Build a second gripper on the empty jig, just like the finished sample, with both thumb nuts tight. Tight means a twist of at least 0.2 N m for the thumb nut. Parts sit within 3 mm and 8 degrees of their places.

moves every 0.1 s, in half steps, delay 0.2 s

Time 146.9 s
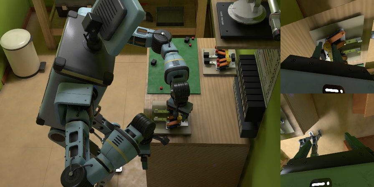C550 R489838450500600500494500400110e430799404 L530874522500600500410500544033e511813597

L500500500500476500500
hold
hold
hold
L500502500500546500500
L500502500500594500500
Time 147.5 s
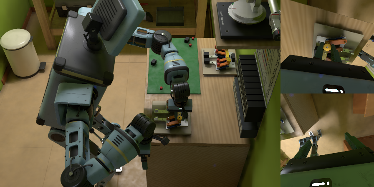C550 R489838450500600500494500400110e430799404 L530874522500600500400500506024e511814597

L500504500500610500500
L500504500500610500500
L500504500500612500500
L500504500500612500500
L500504500500612500500
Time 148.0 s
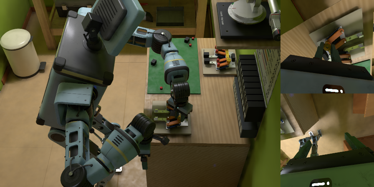C550 R489838450500600500494500400110e430799404 L530874522500600500432500573024e511813597

L500504500500612500500
L500504500500610500500
L500504500500610500500
L500504500500612500500
L500504500500612500500
